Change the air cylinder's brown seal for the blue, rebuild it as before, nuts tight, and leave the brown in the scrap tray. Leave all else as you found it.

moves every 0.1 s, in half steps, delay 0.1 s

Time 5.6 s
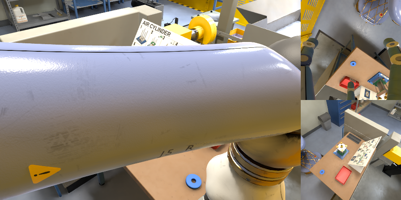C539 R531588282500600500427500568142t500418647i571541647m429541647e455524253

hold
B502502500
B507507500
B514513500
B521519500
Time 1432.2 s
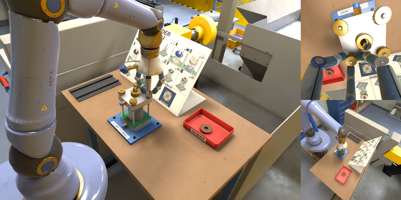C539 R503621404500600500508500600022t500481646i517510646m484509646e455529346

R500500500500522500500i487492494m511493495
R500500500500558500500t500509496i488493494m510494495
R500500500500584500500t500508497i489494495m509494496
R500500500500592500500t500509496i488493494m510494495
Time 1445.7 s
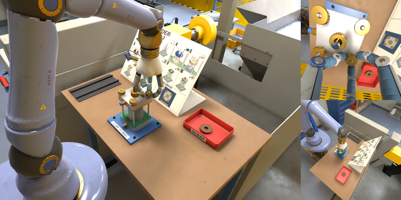C539 R502622404500600500590500543029t500478647i520511647m481512647e454528346

Rt500497500i502502500m497501500
hold
R500500500500480500500
R500500500500442500500
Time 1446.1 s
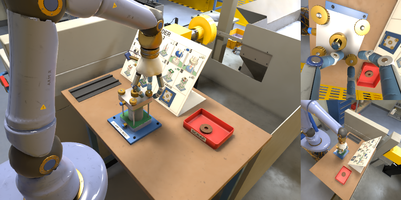C539 R502622404500600500589500545036t500474647i523513647m478513647e454528346

R500500500500416500500
R500500500500408500500
R500500500500408500500
R500500500500410500500
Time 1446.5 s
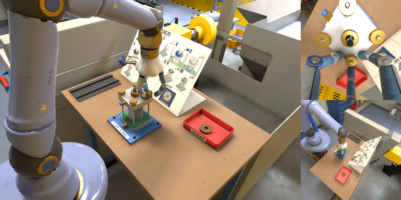C539 R502622404500600500547500589036t500474647i523513647m478513647e454528346

R500500500500430500500
R502500500500466500500
hold
hold
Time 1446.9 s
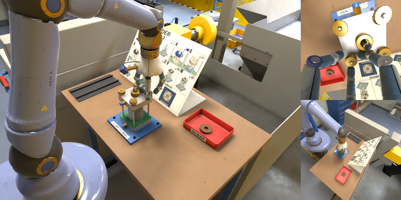C539 R503622404500600500507500600036t500474647i523513647m478513647e455529346

hold
Rt500506500i496498500m504497500
hold
Rt500506500i495498500m504497500
Rt500504498i495497498m505497498
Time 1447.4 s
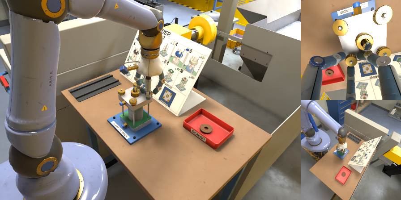C539 R503622404500600500508500600027t500480647i519511647m481511647e455529346

Rt500514494i483490491m517490491
Rt500515493i482489490m518490490
R500498500500520500500t500515493i481489490m518490490
R500498500500558500500i482490490
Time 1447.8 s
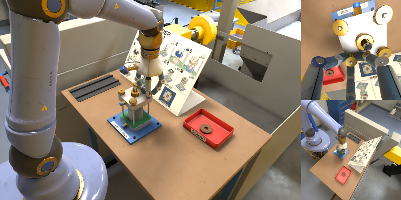C539 R503622404500600500514500599020t500483646i517509646m484509645e455529346

R500498502500584500500t500513494m516491491
R500496502500594500500i482491490
R500496500500594500500i481491490m517490491
R500498500500590500500i482492490m516491491
